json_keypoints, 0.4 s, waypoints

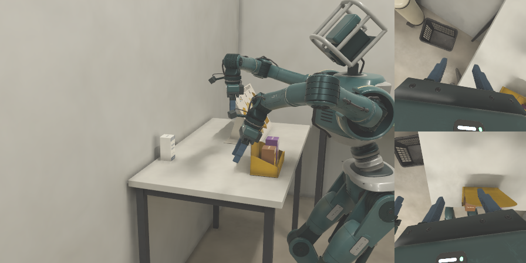R 466 -112 274, -1 0 -100, -3 -100 0, 78. L 470 162 181, 42 -2 -91, -3 -100 0, 61. Base. Camera 580 1511 647, 2 -96 -27, -100 -2 -1
{"right": {"points": [467.3, -112.2, 394.2, 468.1, -63.3, 274.1, 464.8, -161.5, 274.3]}, "left": {"points": [418.8, 164.4, 290.1, 468.3, 122.0, 181.6, 470.9, 202.7, 181.3]}, "base": [0.0, 0.0, 0.000]}

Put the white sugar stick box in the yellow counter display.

{"right": {"points": [464.7, -113.8, 395.1, 466.1, -64.9, 275.0, 462.8, -163.0, 275.1]}, "left": {"points": [416.7, 162.8, 291.1, 466.6, 120.7, 182.6, 469.1, 201.4, 182.5]}, "base": [-2.4, -0.6, -0.004]}
